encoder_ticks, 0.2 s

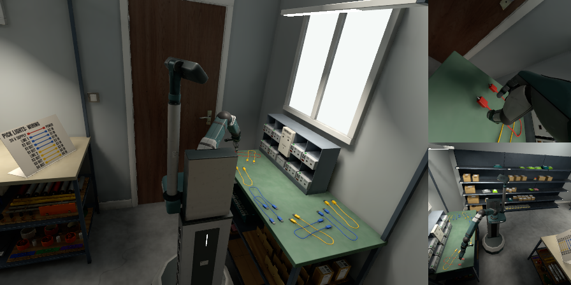R joints 41 53 75 12 -24, 596 -472 59, -10 -24 -97, 92 -38 0, 21, tips 15 22 124, 15 72 125, 6 44 74. Torso joints 637. Base. Camera -1011 330 918, 85 -31 -41, -30 -95 10
2519,2652,2903,2190,1775,21,15,22,124,15,72,125,6,44,74,637,0,0,2048

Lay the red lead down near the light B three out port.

2514,2677,2903,2160,1773,21,15,21,124,15,71,125,6,44,74,637,0,0,2048
